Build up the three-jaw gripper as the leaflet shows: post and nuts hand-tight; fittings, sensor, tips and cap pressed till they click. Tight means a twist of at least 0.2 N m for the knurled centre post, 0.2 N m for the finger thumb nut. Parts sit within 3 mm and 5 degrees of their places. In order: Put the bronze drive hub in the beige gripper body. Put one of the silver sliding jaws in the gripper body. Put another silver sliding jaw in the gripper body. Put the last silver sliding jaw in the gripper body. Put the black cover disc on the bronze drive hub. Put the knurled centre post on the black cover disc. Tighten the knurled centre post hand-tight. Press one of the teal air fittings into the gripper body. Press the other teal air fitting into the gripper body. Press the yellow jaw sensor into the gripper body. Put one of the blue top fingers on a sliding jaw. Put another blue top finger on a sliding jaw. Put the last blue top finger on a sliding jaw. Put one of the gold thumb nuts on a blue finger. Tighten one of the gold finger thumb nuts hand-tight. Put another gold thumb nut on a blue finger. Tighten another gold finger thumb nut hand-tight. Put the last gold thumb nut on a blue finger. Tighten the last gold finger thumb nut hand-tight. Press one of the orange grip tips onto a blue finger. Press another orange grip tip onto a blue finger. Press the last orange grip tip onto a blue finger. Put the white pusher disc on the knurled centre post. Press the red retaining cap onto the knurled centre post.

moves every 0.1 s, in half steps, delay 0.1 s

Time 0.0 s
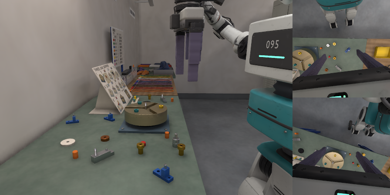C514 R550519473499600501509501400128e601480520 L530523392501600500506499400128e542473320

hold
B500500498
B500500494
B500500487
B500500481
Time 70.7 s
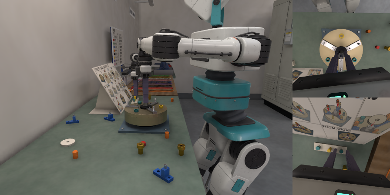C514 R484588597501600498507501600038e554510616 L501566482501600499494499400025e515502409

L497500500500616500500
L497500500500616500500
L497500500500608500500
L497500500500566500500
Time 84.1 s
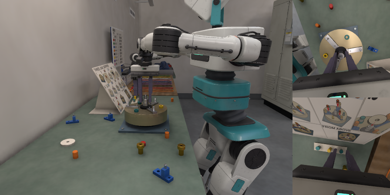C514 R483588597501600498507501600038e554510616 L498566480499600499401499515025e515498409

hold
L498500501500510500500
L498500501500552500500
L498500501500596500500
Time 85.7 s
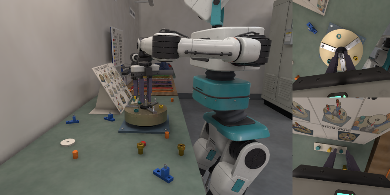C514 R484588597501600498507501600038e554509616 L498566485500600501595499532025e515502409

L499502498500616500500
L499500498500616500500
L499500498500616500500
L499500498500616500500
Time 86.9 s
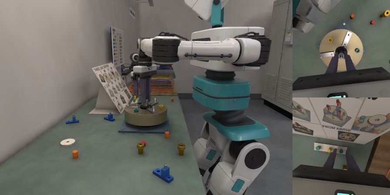C514 R484588597501600498507501600038e554509616 L501567481501600499433499426025e515504409

L497502500500562500500
L497502500500522500500
hold
hold
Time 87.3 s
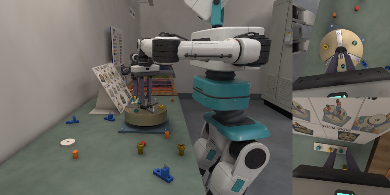C514 R484588597501600498507501600038e554509616 L500567480500600499409499458025e515504409

L500500500500500500500
hold
hold
hold
L500500500500500500515
L500500500500500500509
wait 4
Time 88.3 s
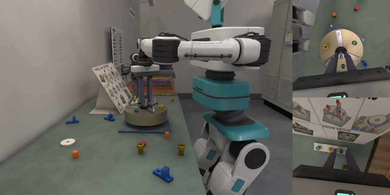C514 R483588597501600498507501600038e554510616 L500567480500600499409499458034e515504409

L500500500500494500500
L498500501500458500500
L497502500500418500500
L500502500500398500500
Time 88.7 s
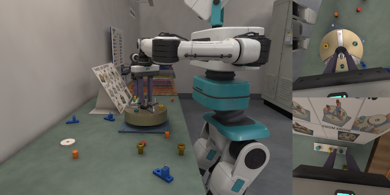C514 R483588597501600498507501600038e554510616 L500567480500600499416499446034e515504409

L500500500500394500500
L500498500500394500500
L500500500500394500500
L500500500500394500500
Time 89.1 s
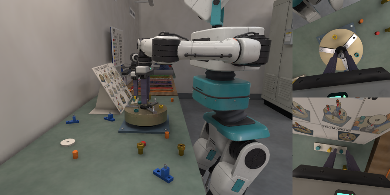C514 R483588597501600498507501600038e554509616 L501567482501600499488499401034e515504409

L500500500500396500500
L500500500500396500500
L500500500500394500500
L500500500500394500500
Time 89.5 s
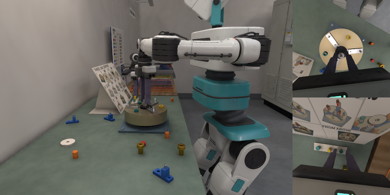C514 R483588597501600498507501600038e554510616 L500567483501600500554499416034e515503409

L500500500501394502500
L500500500501394502500
L500500500502394499500
L500500500502394499500
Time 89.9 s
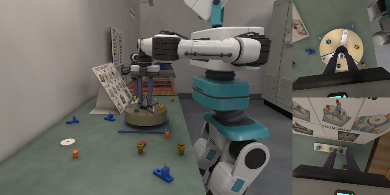C514 R483588597501600498507501600038e554510616 L499567484500600501598500480034e515503409

L500500500500394500500
L500500500500396500500
L501500502500396500500
L500500500500394500500
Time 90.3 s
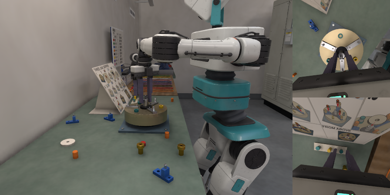C514 R483588597501600498507501600038e554510616 L497567484500600501583499556034e515502409

L500500500500394500500
L500500500500394500500
L500500500500394500500
L500500500500394500500
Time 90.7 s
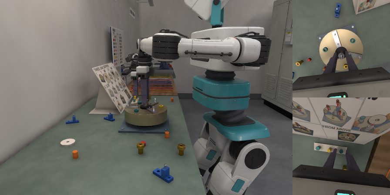C514 R483588597501600498507501600038e554510616 L496567483499600501517499599034e515502409

L500500500500400500500
L500500500500434500500
hold
hold
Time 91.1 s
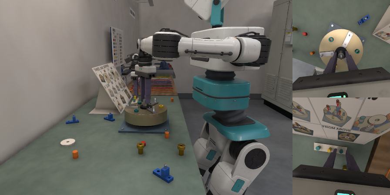C514 R483588597501600498507501600038e554510616 L497567481498600500452499588034e515501409

hold
L500500500500500500466
hold
hold
hold
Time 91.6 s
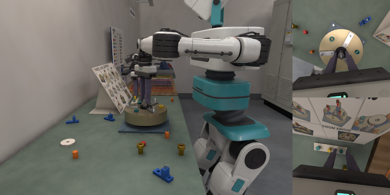C514 R483588597501600498507501600038e554510616 L497567481499600500450499587026e515501409

hold
hold
L500500500500522500500
L500500500500568500500
L500500500500604500500
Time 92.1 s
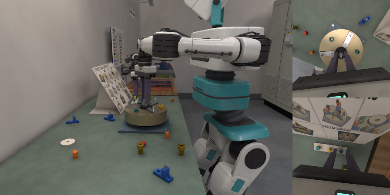C514 R483588597501600498507501600038e554510616 L497567481499600500456499590025e515501409

L500500500500616500500
L500500500500618500500
L500500500500618500500
L499500498500618500500
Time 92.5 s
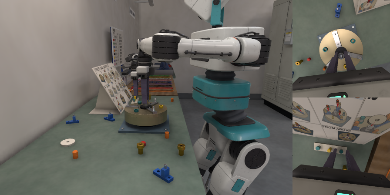C514 R483588597501600498507501600038e554510616 L496567483499600501536499593025e515502409

L499500498500618500500
L499500498500618500500
L499500498500616500500
L499500498500616500500
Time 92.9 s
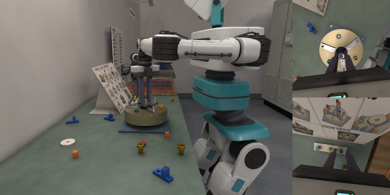C514 R484588597501600498507501600038e554509616 L498567485500600501598499520025e515503409

L497500497500618500500
L497500497500608500500
L497500497500584500500
L497500497500568500500
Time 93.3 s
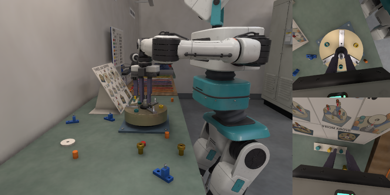C514 R484588597501600498507501600038e554509616 L500567484501600501581499442025e515504409

L497500497500562500500
L497500497500562500500
L499500498500562500500
L500500500500500500500
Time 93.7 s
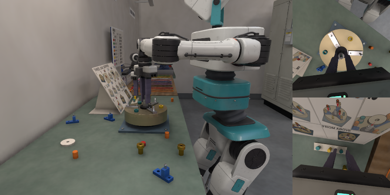C514 R484588597501600498507501600038e554509616 L501567483502600500551499414025e515504409

hold
hold
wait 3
R500502500
R500506500
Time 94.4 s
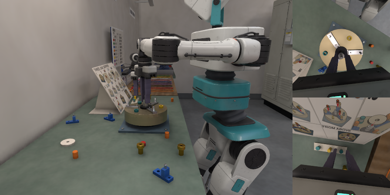C514 R483588597501600498507501600038e554510616 L501567483502600500551499414025e515504409

R500510500
R500510500
R500510500
R500510500
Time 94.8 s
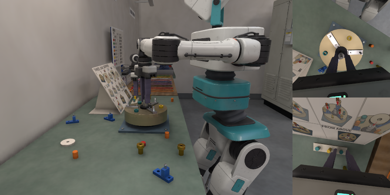C514 R483590597501600498507501600038e554510616 L501567483502600500551499414025e515504409

R500508500
hold
hold
R500500500500500500462 L500500500500498500515
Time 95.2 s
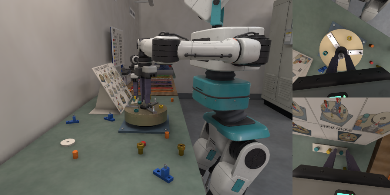C514 R483591597501600498507501600038e554510616 L501567483502600500551499414025e515504409

L500500500500498500509
hold
hold
hold
hold
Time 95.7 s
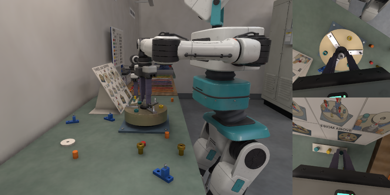C514 R483591597501600499507501600016e554510616 L501567483502600501551500414034e515504409

hold
R500494500 L500492500
R500488500 L500478500
R500480500 L500460500
R502476499 L498446501
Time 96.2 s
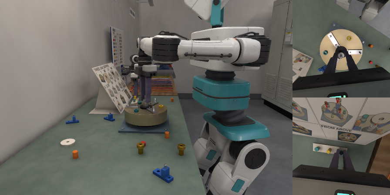C514 R483590597501600498507501600016e554510616 L501564483502600500552499414034e515501409

R506476492500494500500 L500452497500492500500
R513480478500486500500 L501472492500478500500
R523480459500480500500 L502492472500458500500
R532476442500478500500 L507504450500438500500
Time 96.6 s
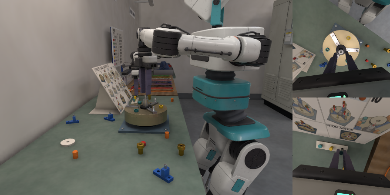C514 R485585595501600499502501600016e555509616 L501555483502600501558500419034e515498409

R536472425499476498500 L512512427500424500500
R536474415499474498500 L514516415499420498500
R533476409499472498500 L514518407499420498500
R529474407499472498500 L514520405500420500500
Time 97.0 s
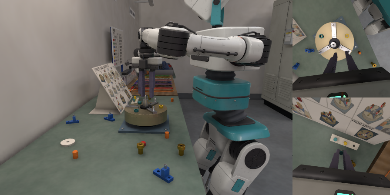C514 R492580580501600499484501599016e556508616 L502557469501600501591500459034e519499394

R525474406499474498500 L513522400500418500500
R520476402499474498500 L514524396499418498500
R515480403500474497500e430510470 L514524396499420498500
R511480402500476500500 L514524396499420498500
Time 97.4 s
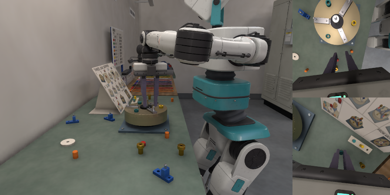C514 R498574557502600499462501592016e543511611 L504563445500600502596500527034e534502370

R508478401500476500500 L513524395499418498500
R506478401499474498500 L513526395499420498500e581506434
R498476402499474498500 L514528396499420498500
R494478400500474500500 L514526396500420500500
